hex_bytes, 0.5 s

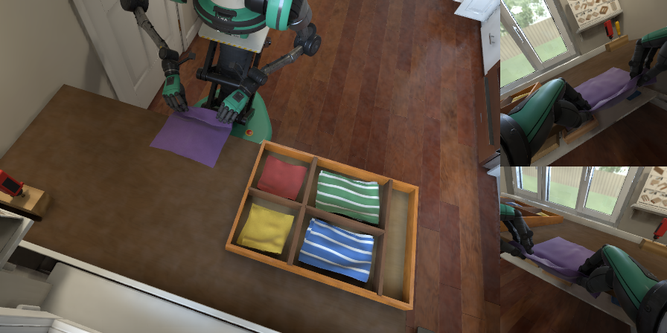R -196 1003 799, 38 82 -43, -17 -39 -90, 0, tips 15 37 125, 22 49 125, 5 49 126, -12 47 122, -27 49 109. L -53 999 760, -47 85 -23, 41 44 80, 0, tips 15 -34 125, 22 -48 125, 4 -49 126, -12 -47 121, -28 -49 109. Base. Camera 1764, 6 88 47, 100 -7 0

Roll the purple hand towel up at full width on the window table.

7E48847FD9E9842901FFF8008008008008008008008008008008008008008008007E37798115EB86671BFFF800800800800800800800800800800800800800800800800800800
